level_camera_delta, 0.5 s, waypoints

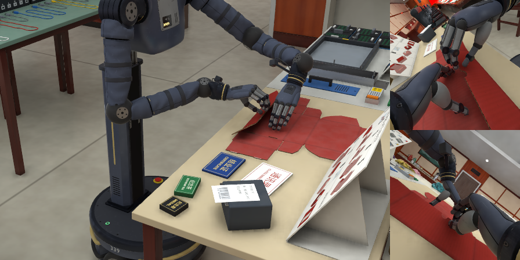R 253 763 1646, 69 70 -17, 68 -72 -16, 16, tips 15 31 124, 21 62 126, 4 62 125, -12 63 122, -28 64 109. L 309 808 1649, -14 99 1, 46 5 89, 96, tips 16 11 122, 21 -104 125, 4 -107 126, -13 -107 122, -28 -104 102. Base. Camera 1624, 1 46 89, 100 -1 0

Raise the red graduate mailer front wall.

R498500497502500508508t503496500i500504499m500504500r500504500l501505500 L498521503506501501500t501498501i500498499m503500502r500500500l500500500 B500500500
